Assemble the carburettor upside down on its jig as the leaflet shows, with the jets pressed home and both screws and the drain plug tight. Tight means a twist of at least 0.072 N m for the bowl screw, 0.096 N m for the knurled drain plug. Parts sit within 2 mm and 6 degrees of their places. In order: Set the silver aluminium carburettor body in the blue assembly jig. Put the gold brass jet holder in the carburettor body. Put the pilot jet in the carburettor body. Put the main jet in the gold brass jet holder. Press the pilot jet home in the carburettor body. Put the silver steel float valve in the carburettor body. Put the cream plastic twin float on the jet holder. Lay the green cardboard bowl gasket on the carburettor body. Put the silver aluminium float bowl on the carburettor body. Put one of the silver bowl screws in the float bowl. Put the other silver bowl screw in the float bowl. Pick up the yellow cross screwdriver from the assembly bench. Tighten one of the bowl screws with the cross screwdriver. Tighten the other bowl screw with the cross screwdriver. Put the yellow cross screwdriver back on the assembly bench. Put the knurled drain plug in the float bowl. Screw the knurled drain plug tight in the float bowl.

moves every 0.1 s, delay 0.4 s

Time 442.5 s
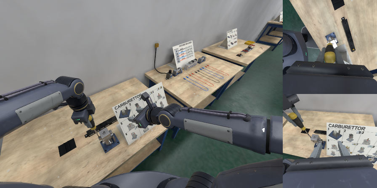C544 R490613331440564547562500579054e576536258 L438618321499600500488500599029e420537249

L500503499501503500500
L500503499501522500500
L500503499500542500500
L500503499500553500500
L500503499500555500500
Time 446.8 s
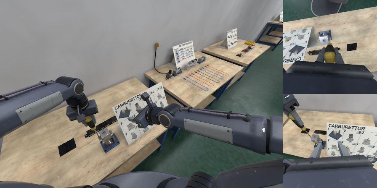C544 R490613331440564547562500579054e576536258 L438619322500600500413500451029e420537249

L501499499500445500500
L500499499500445500500
L500499499500445500500
L500499499500445500500
L500500499500445501500
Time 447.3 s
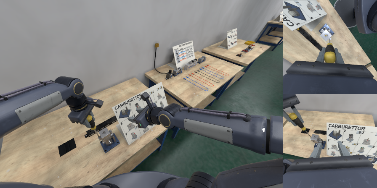C544 R490613331440564547562500579054e576536258 L438619322500600500492500400029e420537249

L500500499500444500500
L501499499500445500500
L501499499500444500500
L500499499500445500500
L500499499500444500500
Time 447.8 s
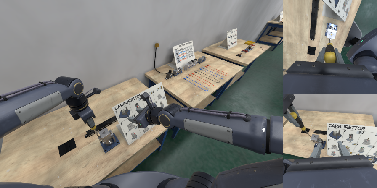C544 R490613331440564547562500579054e576536258 L437619322500600500578500438029e420537249

L500499499500444500500
L501499499500444500500
L501500498500445500500
L501500498500446500500
L500499499500445500500
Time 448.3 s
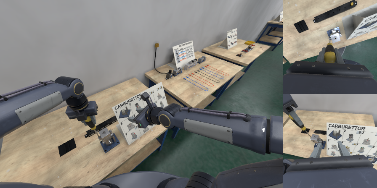C544 R490613331440564547562500579054e576536258 L437619322500600500595500531029e420537249

L500499499501445500500
L500499499501448500500
L500499498500467500500
L500499499500486500500
hold
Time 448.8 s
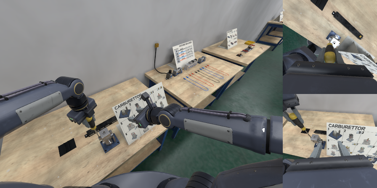C544 R490613331440564547562500579054e576536258 L438619322500600500527500596029e420537249

L501499499
hold
hold
hold
L500500498
L501501498
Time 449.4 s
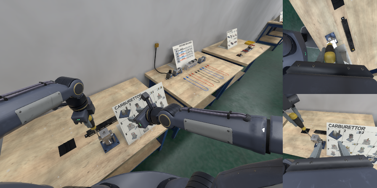C544 R490613331440564547562500579054e576536258 L437619322500600500487500599029e420537249

L501503498
L500503499
L500503499
L500503499500504500500
L501503499500522500500
L501504499500542500500
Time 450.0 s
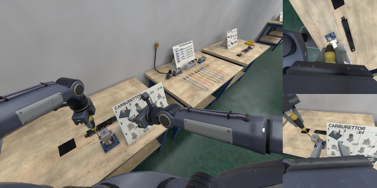C544 R490613331440564547562500579054e576536258 L438620321500600500487500599029e420537249

L500504499500553500500
L500504499500555500500
L500504499500556500500
L501504499499557500500
L501504499499556500500
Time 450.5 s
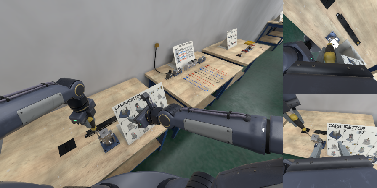C544 R490613331440564547562500579054e576536258 L438620322499600500526500597028e420537249

L500504498500552500500
L500504498500535499500
hold
L501504499499503500500
hold
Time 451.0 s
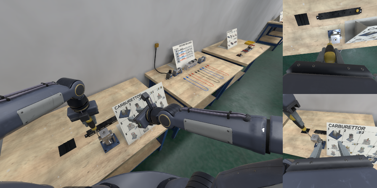C544 R490613331440564547562500579054e576536258 L438620322499600500594500533028e420537250

hold
hold
L500504498500522499500
L500504498500544500500
L500504499499555500500
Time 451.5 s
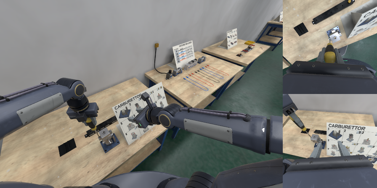C544 R490613331440564547562500579054e576536258 L438620322500600500599500512029e420537249

L500504499499556500500
L500504499499555500500
L500504498500555500500
L500504498500556500500
L500504498500552500500
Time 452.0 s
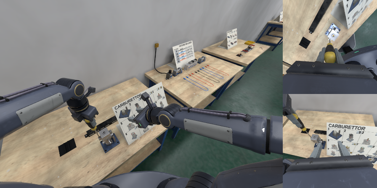C544 R490613331440564547562500579054e576536258 L438620322500600500590500456028e420537249

L500504499500535500500
hold
L500504499500503500500
hold
hold
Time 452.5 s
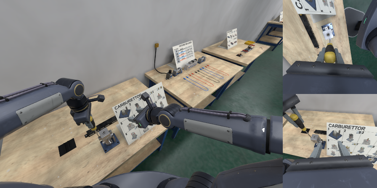C544 R490613331440564547562500579054e576536258 L438620322500600500518500402028e420537249

L500504499500522500500
L500504499500544500500
L500504499500555500500
L500504499500555500500
L500504499500556500500
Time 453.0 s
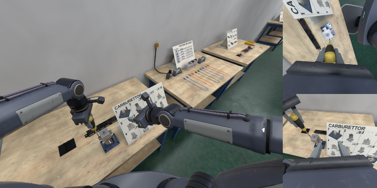C544 R490613331440564547562500579054e576536258 L438620322500600500511500401029e420537249

L501504499500556500500
L501504499500556500500
L500504499500552500500
L500504499500534500500
hold
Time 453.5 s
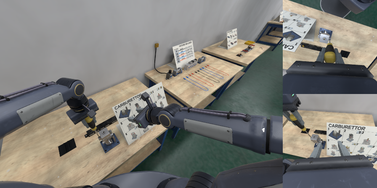C544 R490613331440564547562500579054e576536258 L438620322500600500425500434028e420537250

L500504499500503499500
hold
hold
hold
L501502499
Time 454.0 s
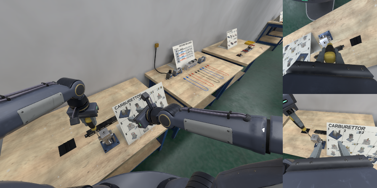C544 R490613331440564547562500579054e576536258 L438620322499600500401499487029e420537250

L501500499
L501498499
L500496498500497500500
L500496499500479500500
L501497499500459500500
L501499499500448500500
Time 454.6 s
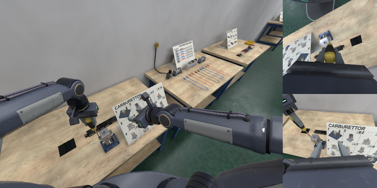C544 R490613331440564547562500579054e576536258 L438620321500600500401500487029e420537250

L500499499500446501500
L500499499500444501500
L500499499500444500500
L500500499501446500500
L500500499500444500500
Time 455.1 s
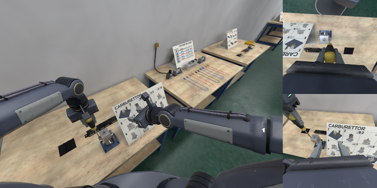C544 R490613331440564547562500579054e576536258 L438619321500600499424500435029e420537249

L501499499500444500500
L501499499500445500500
L500499499500445500500
L500499499500445500500
L500499499500444500500
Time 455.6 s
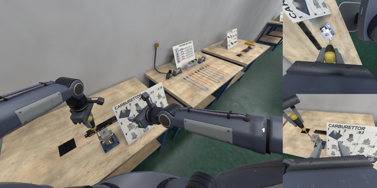C544 R490613331440564547562500579054e576536258 L438619322500600500512500401029e420537249

L500500499500445500500
L500500499500444500500
L501499499500444500500
L501499498500445500500
L501499498500444500500
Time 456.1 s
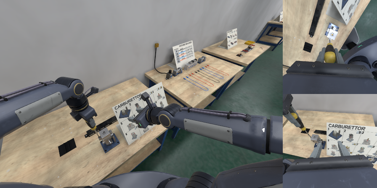C544 R490613331440564547562500579054e576536258 L438619322500600500589500454029e420537249

L500499499500446500500
L500499499500445500500
L500500499500445500500
L500499499500445500500
L500499499500445500500
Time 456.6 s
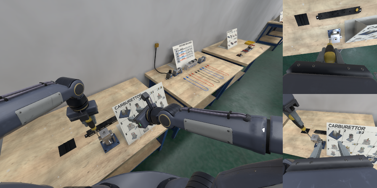C544 R490613331440564547562500579054e576536258 L438619321500600500587500549029e420537249

L501499499501449500500
L501500499501466500500
hold
L500499498500498500500
hold
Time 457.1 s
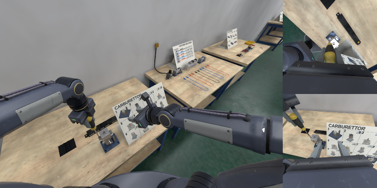C544 R490613331440564547562500579054e576536258 L438619321500600500508500600029e420537249

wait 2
L500500499
L500501499
L500502499
L500503499
L500504499
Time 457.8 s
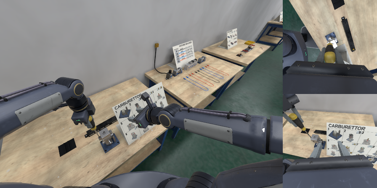C544 R490613331440564547562500579054e576536258 L438619321500600500488500599029e420537249

L500504499500503500500
L500504499500522500500
L500504499500542500500
L500504499500553500500
L500504499500555500500
